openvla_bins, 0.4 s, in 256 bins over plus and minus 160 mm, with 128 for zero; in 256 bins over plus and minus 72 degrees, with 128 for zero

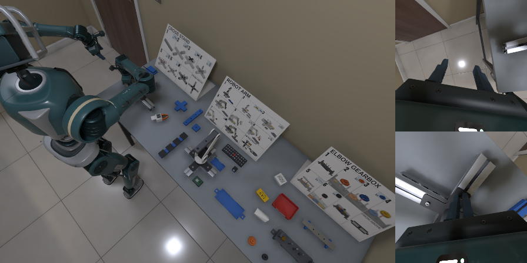R -429 -296 1363, -6 45 89, -4 -89 45, 8. L -598 -491 1328, 10 15 98, 29 94 -18, 60. Base. Camera 1158, 5 -45 -89

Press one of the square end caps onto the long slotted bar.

128 128 128 122 170 209 0 128 128 128 128 128 128 139 128 128 128
